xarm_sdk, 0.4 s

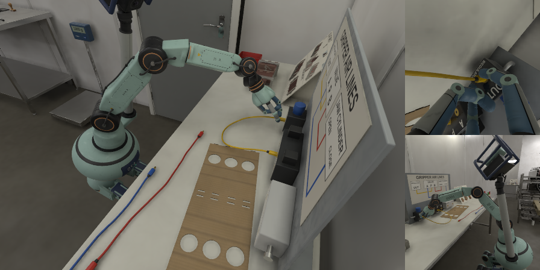R 681 252 63, 64 0 -77, 77 1 64, 33, tips 0 28 101, 19 11 147, -19 11 147. Base. Camera 678 -542 618, -29 68 -67, 92 40 1
arm.set_servo_cartesian([680.9, 251.6, 62.8, 140.4, 0.4, 90.1])
arm.set_gripper_position(195)
arm.move_thumb(0.0, 28.1, 101.1)
arm.move_index(19.3, 11.4, 147.3)
arm.move_middle(-19.2, 11.3, 147.3)
base.move(0.0, 0.0, 0.0)

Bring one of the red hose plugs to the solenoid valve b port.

arm.set_servo_cartesian([674.0, 249.5, 67.6, 140.6, 0.5, 90.6])
arm.set_gripper_position(186)
arm.move_thumb(0.0, 28.1, 102.2)
arm.move_index(18.4, 10.5, 147.1)
arm.move_middle(-18.2, 10.2, 146.9)
